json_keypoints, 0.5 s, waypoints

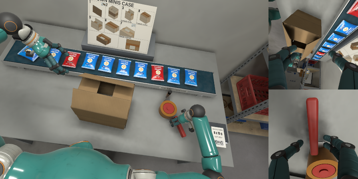R 404 -486 817, 6 4 -100, -43 90 1, 54, tips 0 -36 145, 12 35 147, -12 36 147. L 501 157 1132, 5 -55 -84, 97 22 -9, 89, tips 0 54 145, 12 -53 146, -12 -53 147. Base. Camera 92 -134 1745, 47 -5 -88, 11 -99 11
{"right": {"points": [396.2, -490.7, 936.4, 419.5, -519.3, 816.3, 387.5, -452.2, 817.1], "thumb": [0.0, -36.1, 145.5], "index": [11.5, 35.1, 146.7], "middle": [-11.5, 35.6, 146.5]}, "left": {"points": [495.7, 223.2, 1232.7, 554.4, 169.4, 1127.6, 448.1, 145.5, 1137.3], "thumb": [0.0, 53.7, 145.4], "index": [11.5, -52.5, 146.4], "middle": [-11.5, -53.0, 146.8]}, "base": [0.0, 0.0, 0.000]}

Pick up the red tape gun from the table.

{"right": {"points": [396.1, -490.1, 936.0, 410.4, -500.2, 816.2, 396.4, -470.3, 816.5], "thumb": [0.0, -15.9, 145.6], "index": [11.5, 15.3, 146.8], "middle": [-11.5, 15.8, 146.6]}, "left": {"points": [495.7, 223.2, 1232.8, 554.6, 169.4, 1127.7, 448.0, 145.4, 1137.4], "thumb": [0.0, 55.2, 145.4], "index": [11.5, -53.2, 146.8], "middle": [-11.5, -53.4, 146.4]}, "base": [0.2, 0.1, 0.000]}
